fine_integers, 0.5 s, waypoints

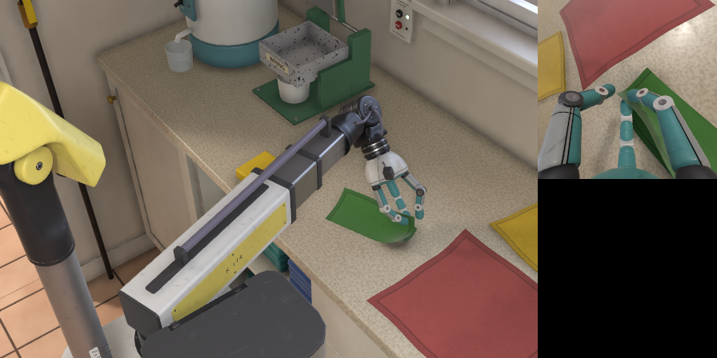R 61 -567 947, -68 1 -73, 64 51 -58, 15, tips 0 -28 147, 8 4 146, -8 3 146. Camera -737 270 2114, 63 -39 -67, -57 -82 -6
6063,-56742,94682,-12146,-21243,4587,1484,0,-2849,14676,815,378,14649,-823,305,14630

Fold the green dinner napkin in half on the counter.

5404,-56057,95242,-11980,-20968,4724,1163,0,-2865,14680,557,286,14487,-520,324,14510
